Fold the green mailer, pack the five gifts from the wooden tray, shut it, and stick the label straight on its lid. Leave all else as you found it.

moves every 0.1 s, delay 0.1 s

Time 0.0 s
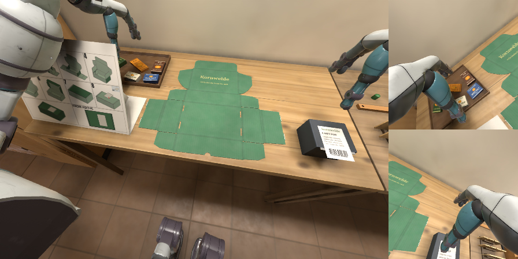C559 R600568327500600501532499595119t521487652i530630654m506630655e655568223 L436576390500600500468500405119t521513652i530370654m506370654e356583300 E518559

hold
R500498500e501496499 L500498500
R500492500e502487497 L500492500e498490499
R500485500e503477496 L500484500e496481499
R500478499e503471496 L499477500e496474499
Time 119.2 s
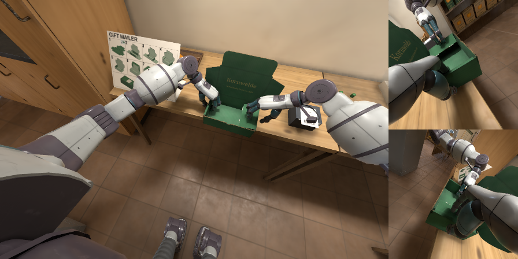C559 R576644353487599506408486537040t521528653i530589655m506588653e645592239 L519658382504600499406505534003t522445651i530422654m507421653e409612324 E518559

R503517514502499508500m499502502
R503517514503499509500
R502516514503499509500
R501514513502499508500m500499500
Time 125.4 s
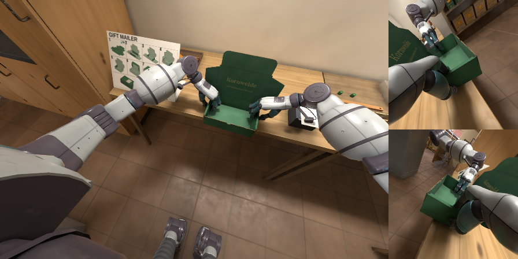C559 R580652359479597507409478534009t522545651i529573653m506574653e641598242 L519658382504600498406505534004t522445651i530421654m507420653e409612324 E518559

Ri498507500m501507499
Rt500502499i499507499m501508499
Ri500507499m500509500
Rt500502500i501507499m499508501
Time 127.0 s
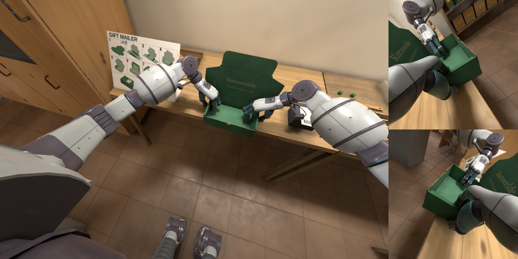C559 R580659359499600500406499535029t522542652i528592652m506591652e640594249 L519658382504600498406505534004t522445651i530421654m507420653e409612324 E518559

R500502501500500499500
hold
hold
hold
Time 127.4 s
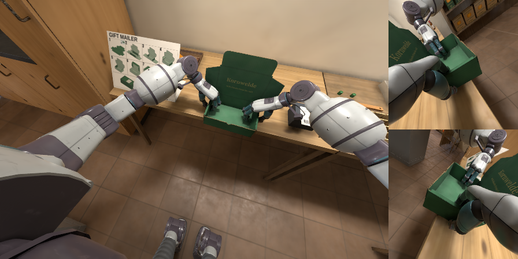C559 R580659359500600500406500535029t522543652i528592652m506591652e640594249 L519658382504600498406505534004t522445651i530421654m507420653e409612324 E518559

Rt500493501i502500502m499500502
R500500501i502499502m499499502
R501500501500500501500i501499502m500498502
R502500500500500502500t500496501i500497501m500496501
R503501499501500504500i500496500m500495500
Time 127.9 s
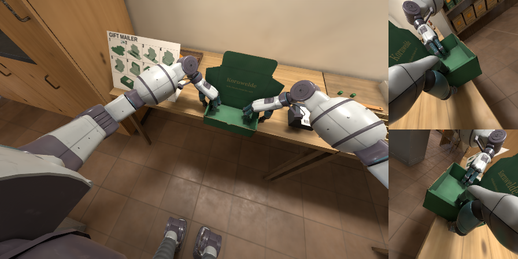C559 R580659359499600500406499535034t522536653i530592654m506590655e640594248 L519658382504600498406505534004t522445651i530421654m507420653e409612324 E518559

R503500500502500506500t500498500i500495500m500494500
R503500500503500508500i500495500m500494500
R503500500503500509500t500499500i500496500m500495500
R503500500503500508500t500498500i500495500m500494500
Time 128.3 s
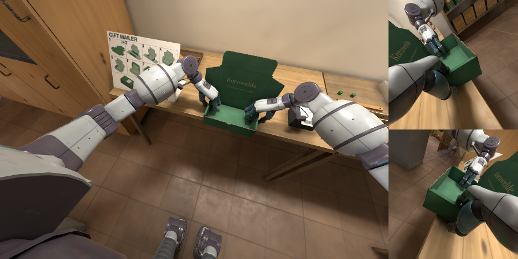C559 R581658359490599503407490535030t521534653i530586655m506582655e640597245 L519658382504600498406505534004t522445651i530421654m507420653e409612324 E518559

R502500500502500506500i500495500m500495500
Ri500495500m500494500
Ri500495500m500500499
R501501501i500495500m500500499
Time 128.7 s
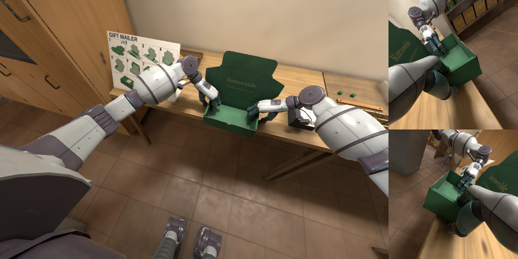C559 R581658359483598506408482534026t521532653i530580655m506578656e640598243 L519658382504600498406505534004t522445651i530421654m507420653e409612324 E518559

Ri500495500
Rt501506499i500496499m500495499
Rt501516497i500491497m501492498
Rt502524493i499485494m501490496
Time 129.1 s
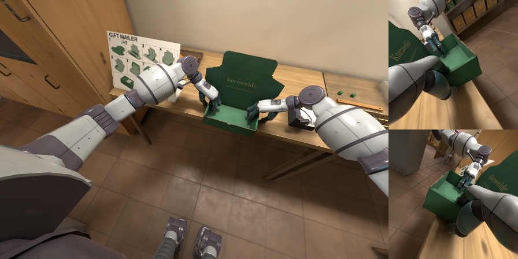C559 R581658359483598506408482534022t522535652i530577655m505578655e640598243 L519658382505600498406505534004t522445651i530421654m507420653e409612324 E518559

Rt502521493i499484494m501490496
Rt502518494i499483494m500489496
Rt502515495i500487496m500493498
Rt502516495m500492498
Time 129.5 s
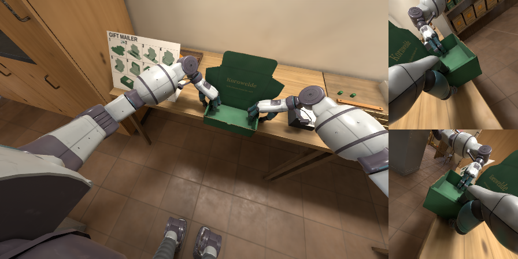C559 R581658359483598506408482534004t522547650i529571653m506572653e640598243 L519658382505600498406505534004t522444651i530421654m507420653e409612324 E518559

Rt502517494i500485495m500491497
R500500501t502518494m500490497
R499500501t502519493i500484494
hold
R499500501
hold
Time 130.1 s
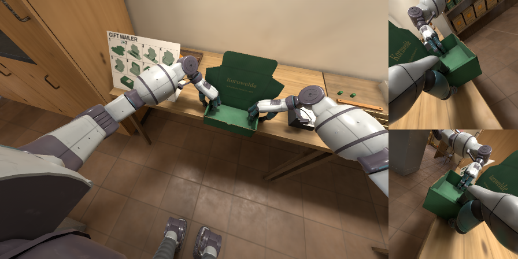C559 R580658359483598506408483534004t522546651i531570654m505570654e640598243 L519658382504600498406505534004t522445651i530421654m507420653e409612324 E518559

hold
L500504500
R500499502 L501501502500500500500
R502499504 L503501504
R504500507i499486495m501491496 L505501506
R509500512500499501500e497497511 L509501509500499500500
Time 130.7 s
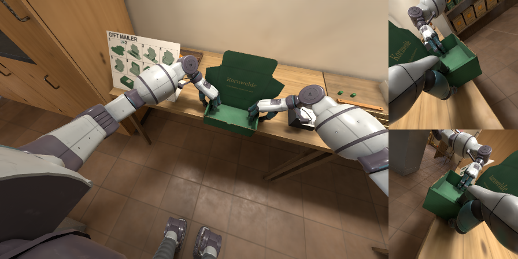C559 R581658360483598506408483534004t522546651i531570654m505570654e640598244 L519658383505600498406505534004t522445651i530421654m507420653e411612324 E518559

R512500517 L513501513
R516500521500499500500 L516501517500498500500
R517502523499498500500 L517501519
R518500525500498500500 L518501520501498500500
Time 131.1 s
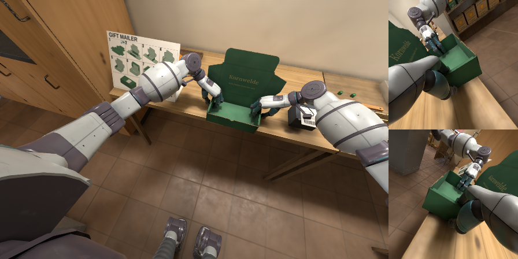C559 R586658367483598505407482533004t522546651i531569654m506570654e637597251 L524658389505600498406505533004t522445651i530421654m507420653e418611328 E518559

R517501524500498500500 L517501520501498500500
R516500522 L516501518501498500500
R514501520500499499500 L515501516500498500500
R511500515 L511501512
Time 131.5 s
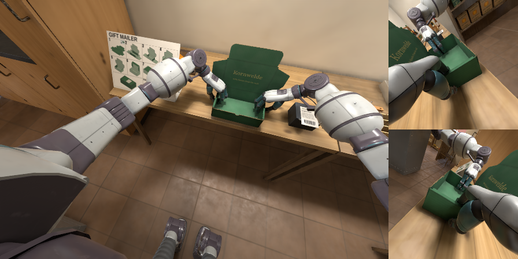C559 R594658376482598504407481531004t522546651i531569654m506570654e632596261 L531658397505600498405505531004t523445651i530421654m507420653e427609332 E518559

R507501510500499499500 L508501508501499500500
R503500505
hold
L500501500500499500500
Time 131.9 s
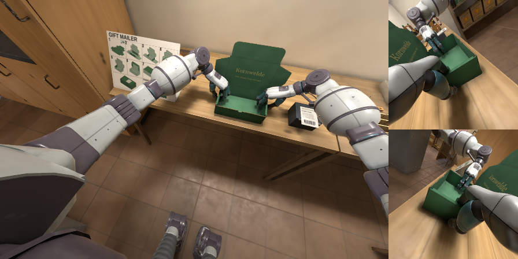C559 R596657379483598504406482529004t522546651i531569654m506570654e631595264 L533658400505600499405505530004t523445651i530421654m507420653e430608333 E518559

hold
hold
B503498500
Ri499487495m501490495 B510493500
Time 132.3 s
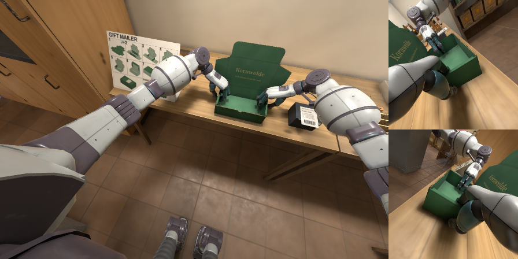C559 R596658379483598504406483530004t522546651i531569654m506570654e631595264 L533658400505600498404505529004t523445651i530421654m507420653e430609333 E518559

L501501500 B522486500
R502503502 B534478499
B543471499
B549467499
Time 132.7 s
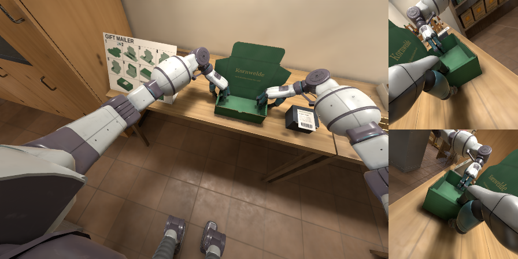C559 R597657380484599505406483530004t522546651i530569654m507570654e634595266 L534658400505600499404505529004t523445651i530421654m507420653e433609335 E518559

B552465499
B552465499
B549468499
B543472499
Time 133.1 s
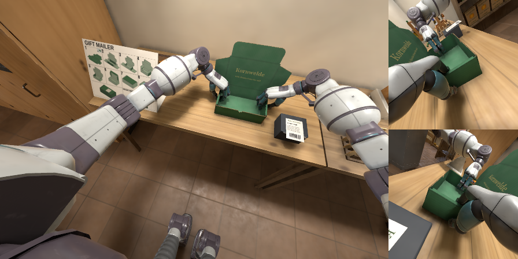C559 R596658379483598504406482530004t522546651i530569654m507570654e633595266 L533658400505600498404505529004t523445651i530421654m507420653e432608334 E518559

B534478499
B523485500
B511493500
hold
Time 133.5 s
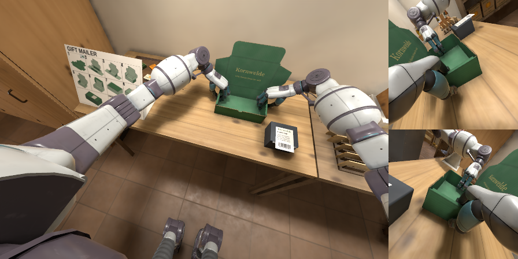C559 R596658379483598504406482530004t522546651i530569654m507570654e630595264 L533658399505600498404505529004t523445651i530421654m507420653e429608332 E518559

hold
hold
hold
hold
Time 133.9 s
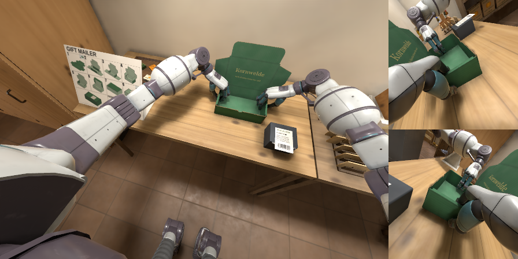C559 R596657380483598504406483530004t522546651i530569654m507570654e631595264 L534658400505600498404505529004t523445651i530421654m507420653e430609333 E518559

hold
hold
hold
R499502500499500496500t501518494i499489496 L500500500t502486494i499507498m500506498
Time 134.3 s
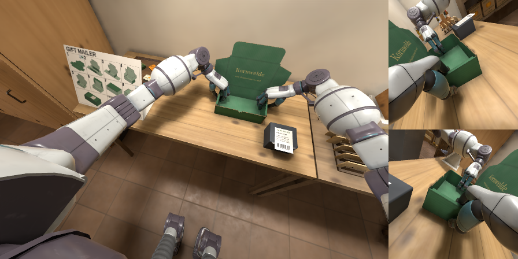C559 R596658379483598504406483530004t522546651i530569654m507570654e631595264 L533658400505600498404505529004t523445651i530421654m507420653e430609333 E518559

R499504500498500492500t501514495i499492496m500492495 Lt500498499i500501500m500501500
R498505501498500490500t501511496i499494497m500493496 Lt500501500i500499500m500499500
R498507501498500491500t500510497i500495498
R499507500499500494500t500508498i500496499m500494498 Lt501500500i500499500m500499500
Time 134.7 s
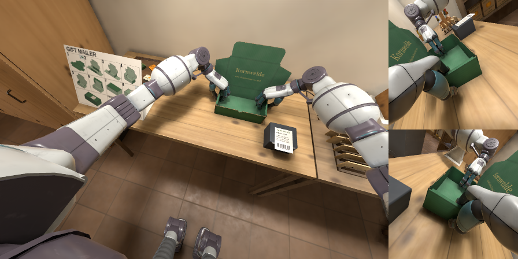C559 R596658380495600502405494530004t522545651i530569653m507569653e631593266 L534658400505600499404505529007t522447652i530419654m507419653e430609333 E518559

R500506500t500508498i500497499 L500499501t500501500i500499500m500499500
Rt500507498m500495498 L500498501t500503500i500496500m500496500
Ri500498500 L500493501t500504500
L500480501t500502500i500498500m500498500
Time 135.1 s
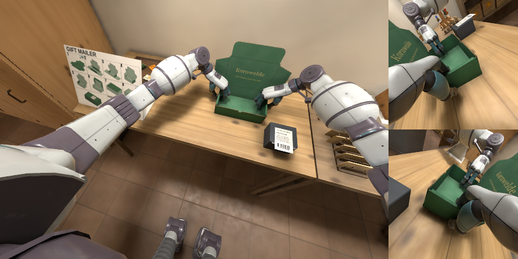C559 R596658380497600502404496529005t522544652i530569653m507569653e631593266 L533657400505600499404505529012t522449652i530416654m507416653e430608333 E518559

Rt500508498 L500464501t500508500
Rm500496498 L500453501t499512501m499499501
L503451499t499512501m499500501
L514459488499500498500i500501500m499501501
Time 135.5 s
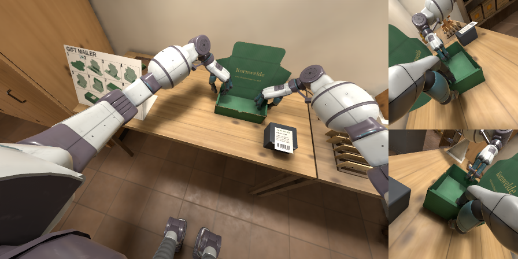C559 R596658380497600502404496529005t522544652i530570654m507569653e632593266 L534640400505600499404505529025t521461652i530415654m506414654e428603336 E518559

L527472474498500497500t500504501i500502501
L538485461498501496500m500502500
L544491455498501495500i500503500m500502500e511513493
L546496453498500494500m500503500
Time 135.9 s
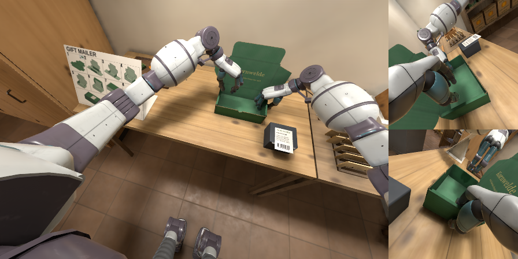C559 R596658380497600502404496529005t522544652i530570654m507569653e631593266 L547631385510599497405510529027t521465653i530417655m506416654e431606335 E518559

R501505500 L546497455498500494500i500502500m500503500
L548500463498500495500
L548504472
L548506481
